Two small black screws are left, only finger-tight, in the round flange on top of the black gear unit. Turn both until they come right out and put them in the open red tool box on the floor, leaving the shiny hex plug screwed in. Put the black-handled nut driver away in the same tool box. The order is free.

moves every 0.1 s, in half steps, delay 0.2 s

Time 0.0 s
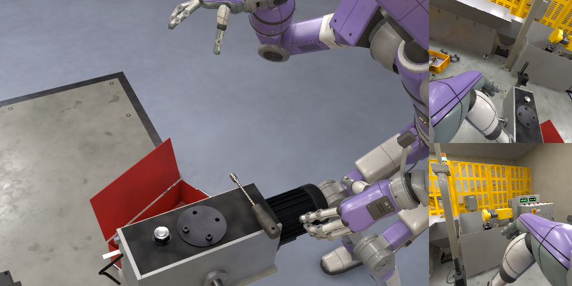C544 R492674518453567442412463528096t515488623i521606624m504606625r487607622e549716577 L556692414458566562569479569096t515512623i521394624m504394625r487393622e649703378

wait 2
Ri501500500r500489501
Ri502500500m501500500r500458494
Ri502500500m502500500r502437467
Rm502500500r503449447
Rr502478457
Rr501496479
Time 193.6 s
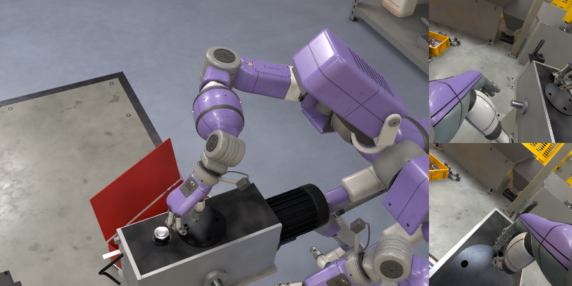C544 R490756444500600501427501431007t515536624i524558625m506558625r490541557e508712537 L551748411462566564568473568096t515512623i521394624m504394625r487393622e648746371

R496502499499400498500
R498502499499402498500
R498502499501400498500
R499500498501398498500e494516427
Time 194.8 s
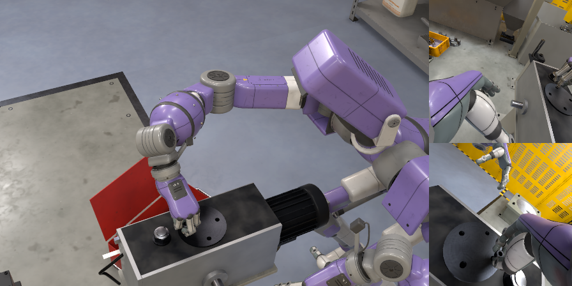C544 R489754444500600500554500416007t515536624i524558625m506558625r490542556e506720525 L551748411462566564568473568096t515512623i521394624m504394625r487393622e648746371

hold
hold
hold
R500466500499504502500
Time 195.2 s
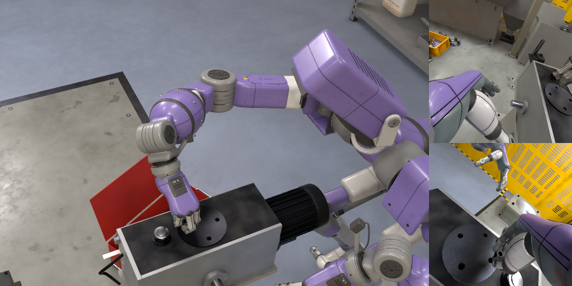C544 R489752444500600500553500415007t515536624i524558625m506558625r490543556e506720525 L551748411462566564568473568096t515512623i521394624m504394625r487393622e648746371

R499436504497508503500
R488436526494516507500e499468537
R475462549493526508500e503482570
R466482565491532510500e505494589
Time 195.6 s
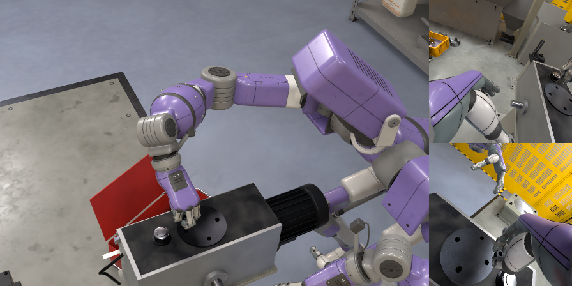C544 R489745444498600499551500414007t515536624i524558625m506558625r490543556e507717526 L551748411462566564568473568096t515512623i521394624m504394625r487393622e648746371

R465496571490534512500e511506597
R462506580490534514500e518512603
R460512586488536513500e525514605
R465524592488536513500
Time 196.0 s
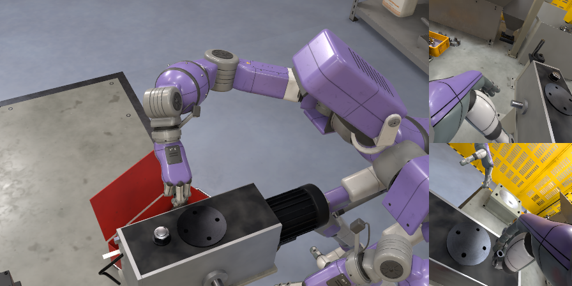C544 R482740458489599494529498404007t515536624i524558625m506558625r490543556e509716548 L551748411462566564568473568096t515512623i521394624m504394625r487393622e648746371

R474542590490534512500
R485560585493532510500
R498574579496530507500
R509586567499530502500
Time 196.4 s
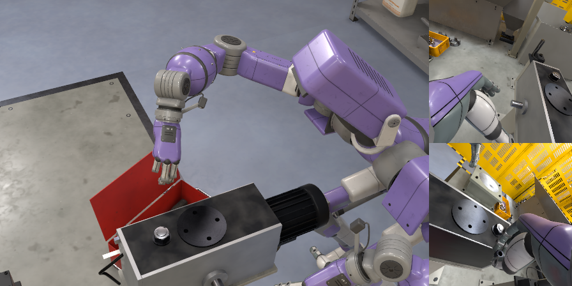C544 R474747476478597491504491400007t516536624i524558625m506558625r490543556e517721569 L551748411462566564568473568096t515512623i521394624m504394625r487393622e648746371

R516594559504532499500
R523598550507528498500
R528600546505524497500e535514537
R531602543505520497500e534512535
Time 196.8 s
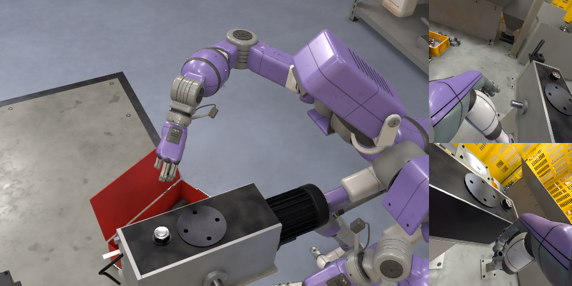C544 R476765490474597497482492402007t516536624i524558625m506558625r490543556e526726582 L551748411462566564568473568096t515512623i521394624m504394625r487393622e648746371

R532602541505520497500e528514527
R532602541505520497500e525516522
R529600542505520497500
R529600542505520497500
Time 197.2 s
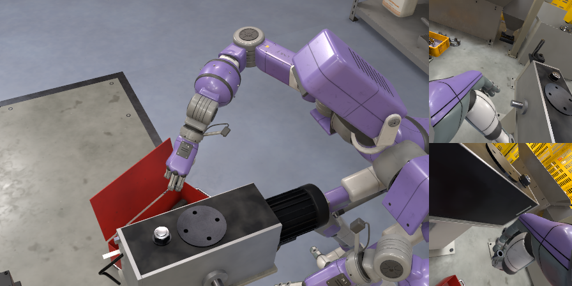C544 R483786499476597504467496406007t516536624i524558625m506558625r490543556e532729588 L551748411462566564568473568096t515512623i521394624m504394625r487393622e648746371

R530600540505520497500
R529600542504520499500
R531600543504520499500
R531600543504520499500
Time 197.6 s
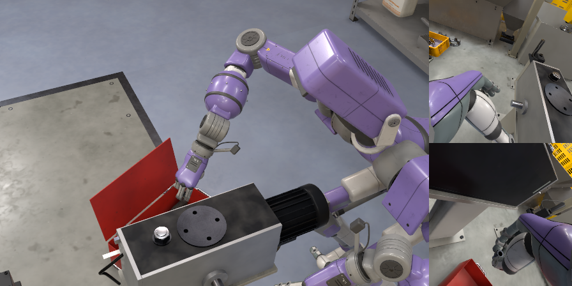C544 R489807508479597511454500411007t516536624i524558625m506558625r490543556e535733590 L551748411462566564568473568096t515512623i521394624m504394625r487393622e648746371

R529602542505520497500
R530600540505520497500
R530602540504520499500e496538486
R530598540504520499500
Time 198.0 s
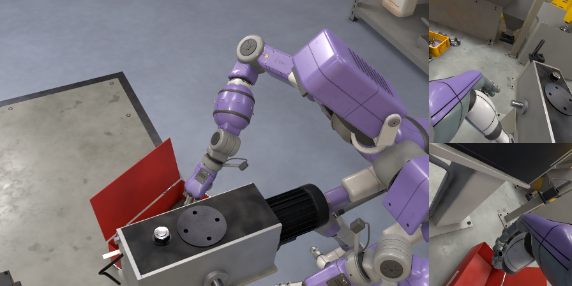C544 R495826516482597516443503418007t516536624i524558625m506558625r490543556e536738590 L551748411462566564568473568096t515512623i521394624m504394625r487393622e648746371

R529600542504522499500
R531600543505522497500
R528598539505520497500
R530598540504520499500
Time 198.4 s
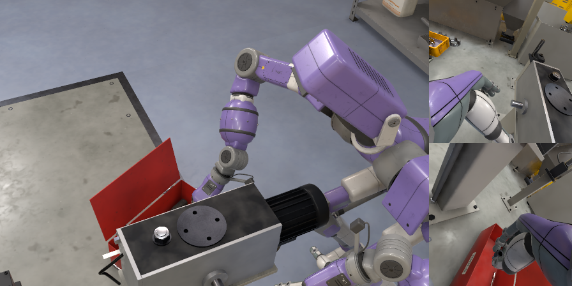C544 R502847525486597521431506428007t516536624i524558625m506558625r490543556e536747587 L551748411462566564568473568096t515512623i521394624m504394625r487393622e648746371

R529602542504520499500e510560472
R527602541505526497500e510562465
R522600538507528498500e514566460
R518600537507522498500e521570458
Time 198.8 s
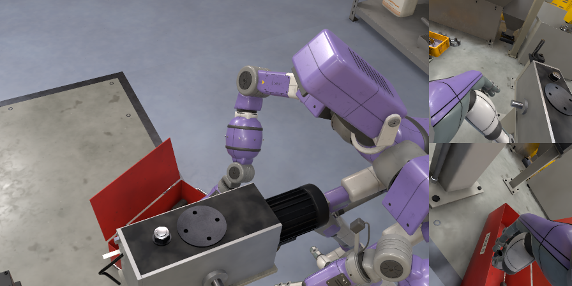C544 R508871535492596527420510440007t516536624i524558625m506558625r490543556e539763580 L551748411462566564568473568096t515512623i521394624m504394625r487393622e648746371

R511600534504514499500e526568455
R498594527502510499500e525564449
R491584518502508501500e524562440
R488578519501508498500
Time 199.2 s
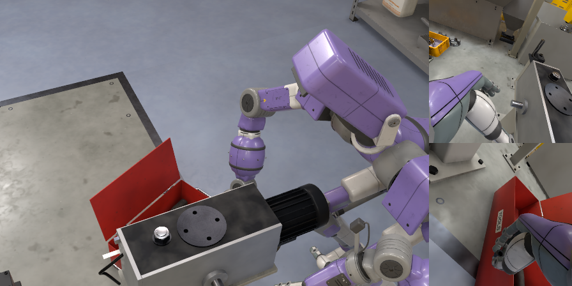C544 R512892543498595531413513453007t516536624i524558625m506558625r490543556e543777571 L551748411462566564568473568096t515512623i521394624m504394625r487393622e648746371

R475578522501506496500
R473546515501506498500
R478532510501506498500
R485516510
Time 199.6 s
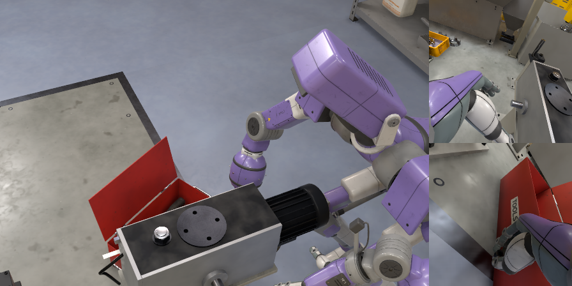C544 R509906545499595532411513457007t516536624i524558625m506558625r490542554e549788557 L551748411462566564568473568096t515512623i521394624m504394625r487393622e648746371

hold
hold
hold
R506492495
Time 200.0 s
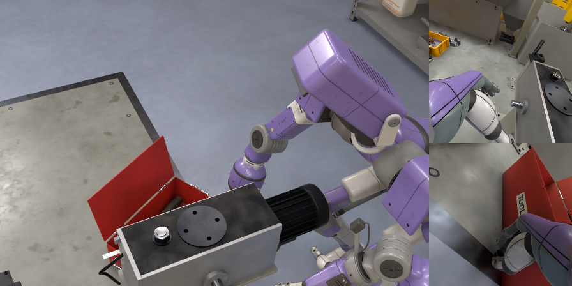C544 R508910545500595532410514459007t516536624i524558625m506558625r490543554e550790553 L551748411462566564568473568096t515512623i521394624m504394625r487393622e648746371

R519482487
R522460483t500510497i498494498m500495498
R514440489t500511496e469450564
R505420497501502498500t501512496i498493498m499494498e463436568
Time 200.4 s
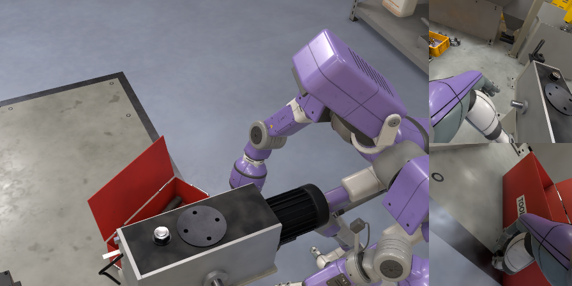C544 R511906543500595532410514459007t516536624i524558625m506558625r490543556e548787560 L551748411462566564568473568096t515512623i521394624m504394625r487393622e648746371

R502408501501504498500e468430568
R498404501e473428563
R495402503499502498500
R488404511499504498500
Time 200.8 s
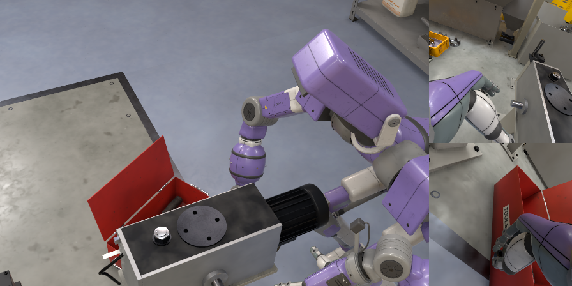C544 R512888543501595532409514461007t515536624i524559626m505558625r490543556e542773573 L551748411462566564568473568096t515512623i521394624m504394625r487393622e648746371

R479412523501506498500
R463430541501508498500
R450454558499512496500
R442478570500514494500
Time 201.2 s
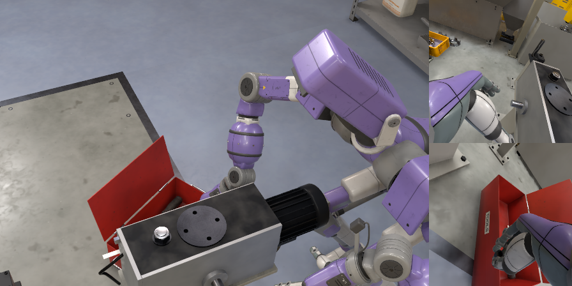C544 R508870547503595532408515464007t515536624i524559626m505558625r490543556e540759583 L551748411462566564568473568096t515512623i521394624m504394625r487393622e648746371

R439498572499514496500e489478503
R443524565499512496500
R453548555499512496500
R470572537499508498500
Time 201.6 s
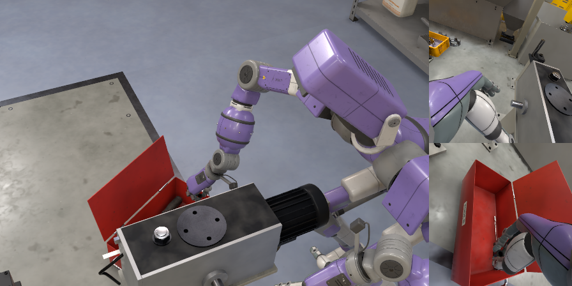C544 R496870562510595531405519473007t515536624i524559626m505558625r490543556e538755584 L551748411462566564568473568096t515512623i521394624m504394625r487393622e648746371

R484584518500504500500
R494588507
R498584499500502500500
R500574500
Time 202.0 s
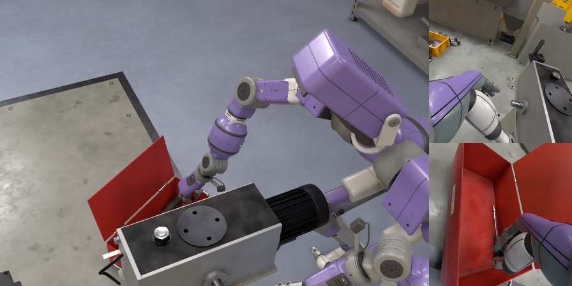C544 R491886567513595530405520477007t515536624i524559626m505558625r490543556e538769574 L551748411462566564568473568096t515512623i521394624m504394625r487393622e648746371

R501560498502502501500
R502546499
R502536499
R500520500
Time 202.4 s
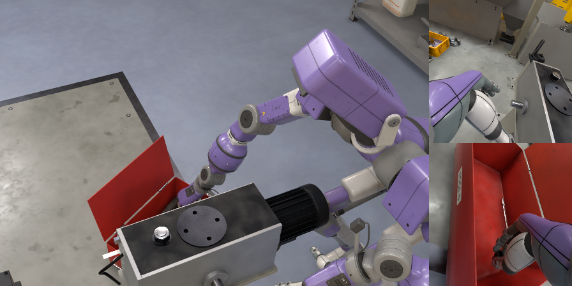C544 R492898567514594530405521478007t515536624i524559626m505558625r490543556e541780563 L551748411462566564568473568096t515512623i521394624m504394625r487393622e648746371

hold
hold
R500500500500502500500
hold
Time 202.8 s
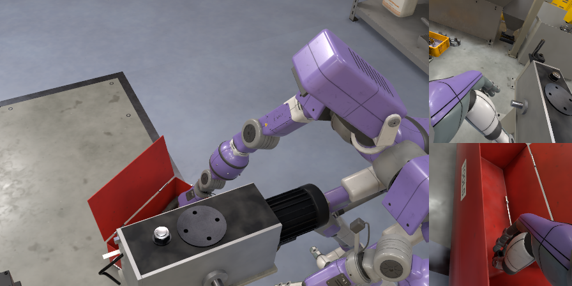C544 R492902567513594530404520478007t515536624i524559626m505558625r490543556e543786554 L551748411462566564568473568096t515512623i521394624m504394625r487393622e648746371

Rt500512496
Rt500509497i499495498m500496498
Rt500503499i500498499m500499499
Rt500499500i500501500m500501500
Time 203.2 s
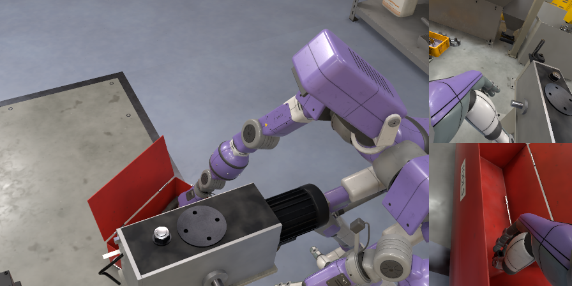C544 R492902567514594530404520479007t515536624i524559626m505558625r490543556e543786554 L551748411462566564568473568096t515512623i521394624m504394625r487393622e648746371

Rt500499500i500502500m500501500
Rt500498500i500502500m500502500
Rt500498500i500502500m500502500
Rt500495500i500505500m500506500r500499501
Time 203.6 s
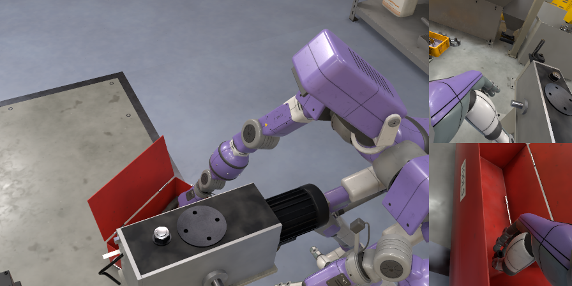C544 R492902567514594530404520479011t515534624i524561626m505560625r490543556e543786554 L551748411462566564568473568096t515512623i521394624m504394625r487393622e648746371

Rt500493500i500507500m500507500r500499505
Rr500497506
Rm501503500r500498507
Rr500499505
